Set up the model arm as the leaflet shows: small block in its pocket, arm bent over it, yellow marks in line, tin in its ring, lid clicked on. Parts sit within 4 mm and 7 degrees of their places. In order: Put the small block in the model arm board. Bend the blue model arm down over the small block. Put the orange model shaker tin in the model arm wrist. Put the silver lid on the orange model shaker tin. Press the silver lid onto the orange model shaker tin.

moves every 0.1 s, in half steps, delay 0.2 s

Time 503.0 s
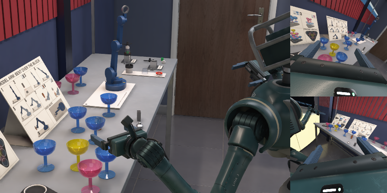C520 R612641718417507445448457574110e686697711 L477641561442507581581496558110e557694528

hold
B500499501
B502497502
B504493505
B506490508
B507487510
B509483512
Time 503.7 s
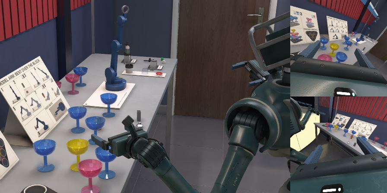C520 R612641719417507445447457574110e686697713 L478641561441507581581495559110e558694529

B511480514
B512478516
B514475518
B515473520
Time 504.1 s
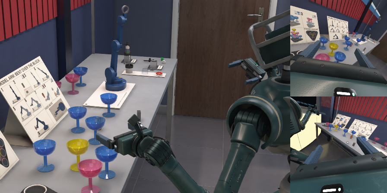C520 R609641726419507442445457572110e683697723 L481641563438507579578496562110e562694534

B516471522
B517469523
B519467524
B520465526
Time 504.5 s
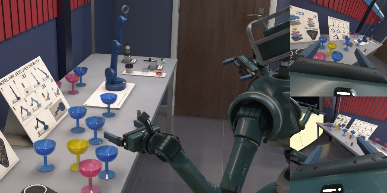C520 R604641738423507437440457568110e679697739 L486641567434507575574496567110e569694544

B520464527
B521463527
B521463527
B521463528
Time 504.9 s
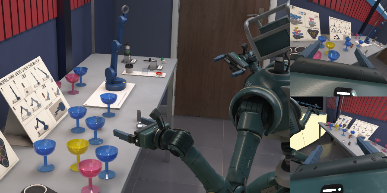C520 R597641753428507431435457563110e671697759 L493641573428507569569496572110e578694556

B521462528
B522462528
B521463527
B520464527
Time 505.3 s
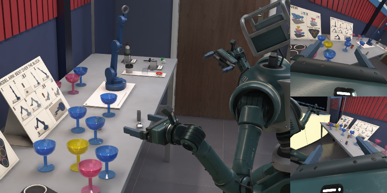C520 R586641770435507424429457556110e658697786 L500641581422507562562496579110e587694574

B520465526
B519467525
B518468524
B517470522
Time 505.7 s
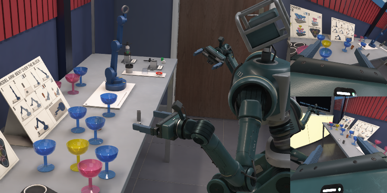C520 R576641783441507419425457551110e646697805 L506640588417507555555496583110e593694588

B516472521
B514475519
B513477517
B511480515
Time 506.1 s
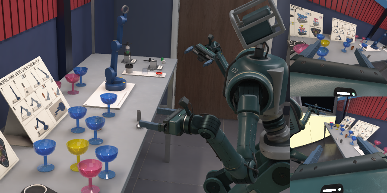C520 R567641794447507415422457545110e635697820 L510641594413507549549496587110e596694599

B509483513
B508485510
B506488508
B504492506
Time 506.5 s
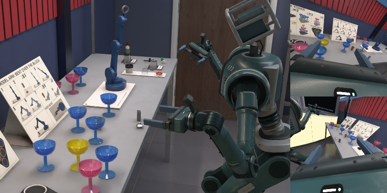C520 R561641799451507413420457542110e630697827 L512641598411507546546496589110e598694605

B502496504
hold
hold
R489494488502504494495
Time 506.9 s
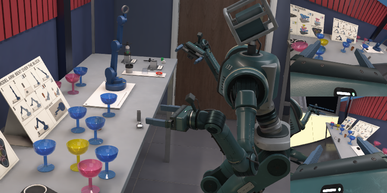C520 R558641802452507412419457540110e626697831 L513641600410507544544496590110e599694609

R474488474503506488482
R461480458503510481500
R450476448505514474475
R444472439507514471500
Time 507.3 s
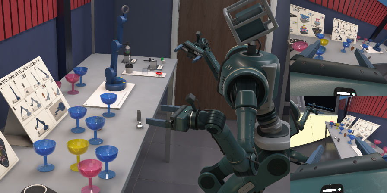C520 R554640798450512414418462543093e625692835 L513641599411507544544496590110e599694609

R442472436508514469476
R445476438506516473500
R450484441504518476489e446424524
R452496430504520476500e424448503
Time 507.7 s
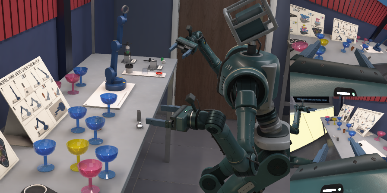C520 R543635786446526420416477549065e620677846 L513641600410507544544496590110e599694609

R452508416505522477500e406462486
R456518407505522477500e397474471
R461524407504524479500e392482453
R462528405505526482500e395484445
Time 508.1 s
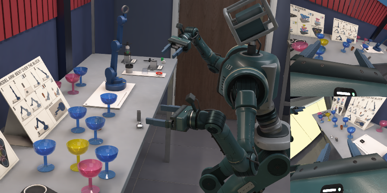C520 R532634771441540429421490560054e604664848 L513641600410507544544496590110e599694609

R464534405505526482500e396484432
R469540408507526483500
R473544410507528483500
R480550417507532483500
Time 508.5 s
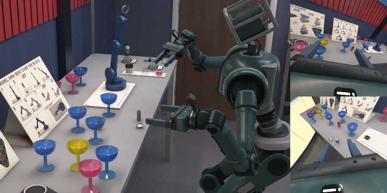C520 R521642749436553444435500576054e575659832 L513641599410507544544496590110e599694609

R486558426507534486500
R496562437508534488500
R502568446508534488500
R497574453507534490500
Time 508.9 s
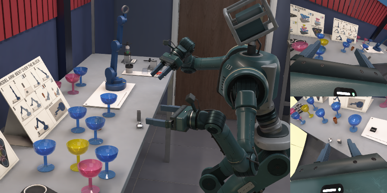C520 R517652734432562461452503588054e563658818 L513641599410507544544496590110e599694609

R490580457507532490500e476492439
R478580469507526490500e481474459
R468570479505520492500e488484468
R470552487502512494500e494500480
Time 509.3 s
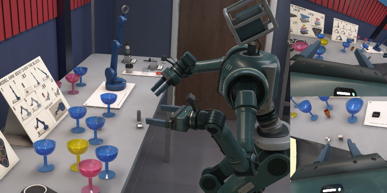C520 R516668723431570482476501597054e555658802 L513641599410507544544496590110e599694609

R478532493501506496500e499510487
R489516498e501508496
hold
hold
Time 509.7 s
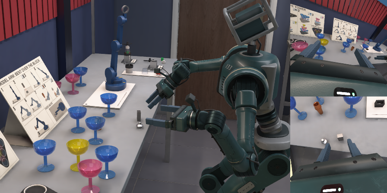C520 R509681720433574492488500599054e554657796 L513641599411507544544496590110e599694609

hold
hold
R486508503500502500497
R475518505500502500494
R471526505500502500500
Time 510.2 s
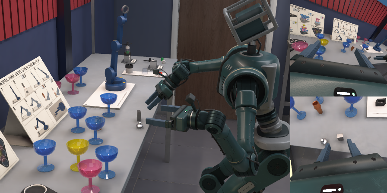C520 R509681720433574492487500599054e554657797 L513641599411507544544496590110e599694609

R467530502500502500494
R469532499
R473530497
R478524497
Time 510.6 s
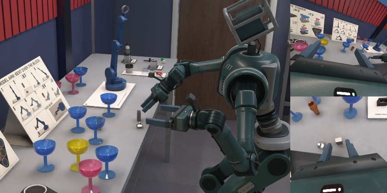C520 R503686721433574493489500599042e554659796 L513641599411507544544496590110e599694609

R482518498
hold
hold
hold
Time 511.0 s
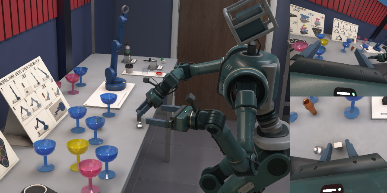C520 R497692720433574493489500599042e554662795 L513641599411507544544496590110e599694609

R500500500
R500500500500500500460
R500500500500500500460
R500500500500500500461
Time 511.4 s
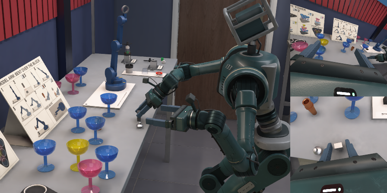C520 R497692720433574493489500599042e554662795 L513641599411507544544496590110e599694609

hold
hold
hold
hold
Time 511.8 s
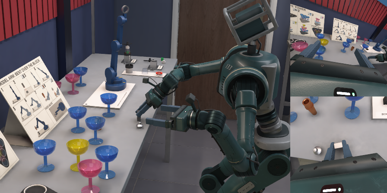C520 R497692720433574493489500599023e554662795 L513641599411507544544496590110e599694609

hold
R503484499
R504464501
R507448500
R508442503500502500500
R502452511500504500500
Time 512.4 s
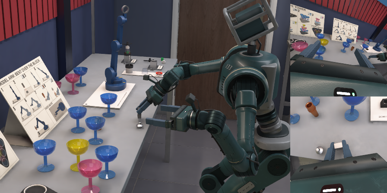C520 R498687720433574493489500599023e554660795 L513641599411507544544496590110e599694609

R492468523500504500500
R478484545499506502500
R466492563499510502500
R458500578502514501500
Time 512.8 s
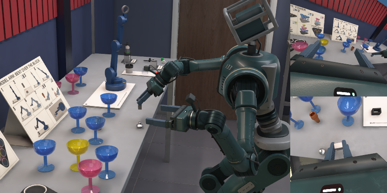C520 R497678724433574494492500600023e553655796 L513641599411507544544496590110e599694609

R453502586502516501500
R453500589499516502500
R457498591500516500500
R461494585501514498500
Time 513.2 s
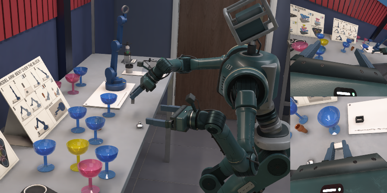C520 R487677745432573503504500600023e557655808 L513641599411507544544496590110e599694609

R464490577501512498500
R459500559500510500500
R455514540500508500500
R462518521
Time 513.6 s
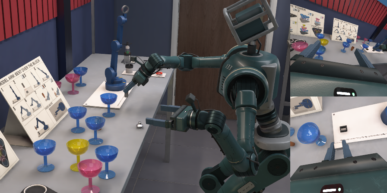C520 R479677761433574509513500599023e560653814 L513640600411507544544496590110e599694609

R475516510
R488508504
hold
hold
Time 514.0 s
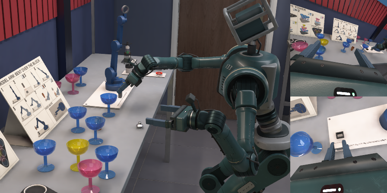C520 R473680765434574510515500599023e559654813 L513641599411507544544496590110e599694609

R500500500
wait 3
R481502504500502500500
R458504509
R444504513500502500500
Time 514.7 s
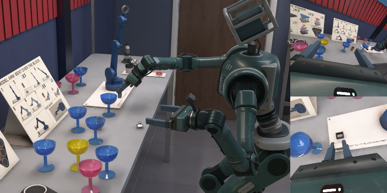C520 R472680765434574510515500599023e559654812 L513641600411507544544496590110e599694609

R440506515502504501500
R453516510
R472526506
R489528502
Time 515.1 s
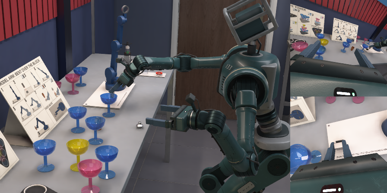C520 R460682768434574512518499598023e555653804 L513641599410507544544496590110e599694609

R497526501
R500522500
R500518500
R500512500
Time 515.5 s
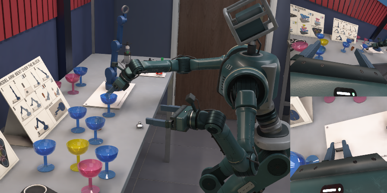C520 R457688768434574513518499598023e555655803 L513641599411507544544496590110e599694609

hold
hold
R500502500500500500520
hold
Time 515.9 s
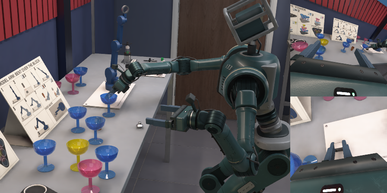C520 R457689768434574513518499598023e555656803 L513641599411507544544496590110e599694609

hold
hold
hold
hold
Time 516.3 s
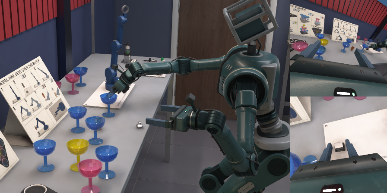C520 R457690768434574513518499598043e555656803 L513641599411507544544496590110e599694609

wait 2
R514484497 L487504516499500497494
R528468494499500502500 L471508533500498493477
R537456495497496505500 L455512550498498489500
R541452496496494509500 L442516563497496486468
R533454508493490517500 L436520573497496483500
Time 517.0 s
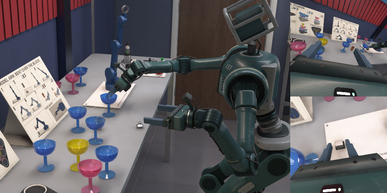C520 R460686768433573512518500598043e556655806 L510641603410510543543495590100e599694609

R522462524492486523500 L432522578497496483478
R517468540490484527500 L436524583497496483500
R516466549490482529503 L443530587495498485500
R517466554490482529500 L449534589494498484500
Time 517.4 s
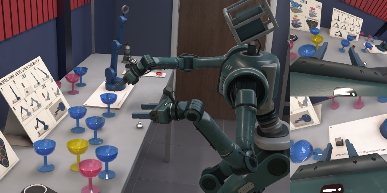C520 R468675771422562502508507599043e566657822 L494646621411523540539492592060e594688604

R516464556489482531500 L451536590494498484500
R516464556489482531500 L454536592494498484500
R518464557490482529500e569500555 L457536594493498486500e439466498
R517460559489482531500e568492549 L462536597491498485500e426480514
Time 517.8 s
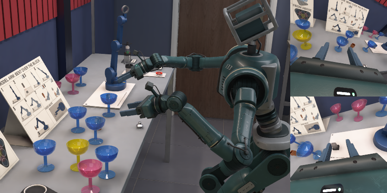C520 R472668781411544489495513599046e577659834 L484653638414534537536492593060e589682601

R516456556489482531500 L470536597491498485500e420498534
R518452557492484531503 L476536599491500485500
R519450555492484531500 L481536602490500486500
R517446554492482533500 L482538601490500486500
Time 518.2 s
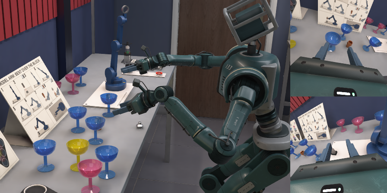C520 R476658795405518473476517595046e595658846 L476662661418548531533495594060e569678608

R517440554492482533500 L480540597490500486500
R519438555492484533500 L472542580492500487500
R519436558494484532503 L464544558494498491500
R521438559494482532500 L467538536496498495500
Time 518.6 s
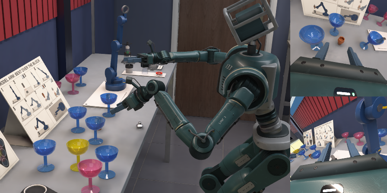C520 R480647806408496462462515591049e602651850 L472670680423557527532498595060e557681620

R522436565495482533500 L476524518498500496500
R522436569497484534500 L487510506
R520434575497486534500
R514436576498488532500
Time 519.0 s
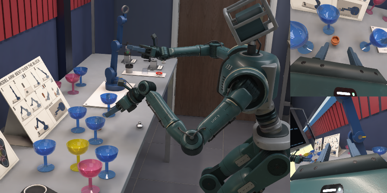C520 R485633820417472452448507585052e605644852 L465678689426563524531500595060e551683630

R509436570499490531500
R498438544499490528500
R486444515497490522500
R480456494496494517500
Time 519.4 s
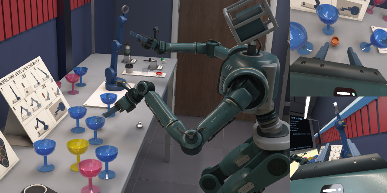C520 R489618836431453445441493580052e600643850 L464678689426563524531500595060e551683630

R482470488498496511500
R491486492
R498496496499500502500
hold
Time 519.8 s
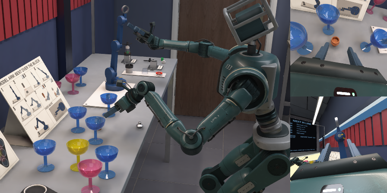C520 R486609837441444442437486577052e589642845 L464678689426563524531500595060e551683630

hold
hold
R488486492498500499500
R475472484498498499495
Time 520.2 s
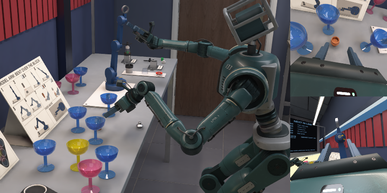C520 R485608837442443442437486577052e588642845 L464678689426563524531500595060e551683630

R467464474499498497500
R468464472499500497496
R473470475
R480480480
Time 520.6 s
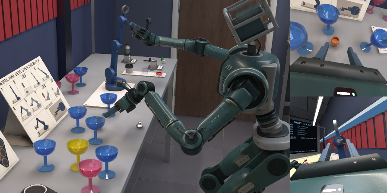C520 R479601832442443442436488576044e582638841 L464678689426563524531500595060e551683630

R490490489
hold
hold
R499500502500500500460
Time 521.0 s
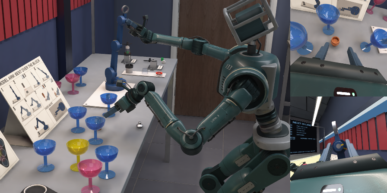C520 R476598829441443442436488576044e580637839 L464678689426563524531500595060e551683630

R500500500500500500460
R500500500500500500461
hold
R499500502
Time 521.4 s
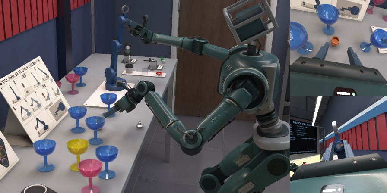C520 R476598829441443442436488576030e580637839 L465678689426563524531500595060e551683630

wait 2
R502502494501506503500
R505504484502512504500
R510506473505518503500e541502529
R512508463507522504500e545506530
